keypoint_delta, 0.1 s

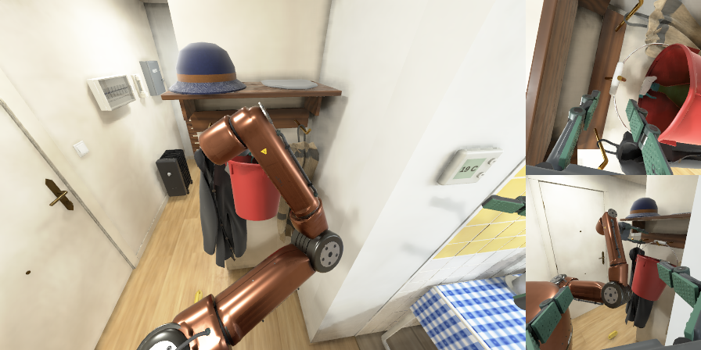R 341 220 153, -87 7 48, 45 -24 86, 138. L -50 219 584, 12 28 95, -1 96 -28, 50. Head 38 34. Camera 1664, 0 56 83, 100 0 0

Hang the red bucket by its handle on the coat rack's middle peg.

R500500500 L498494485501502500501503501 E500501
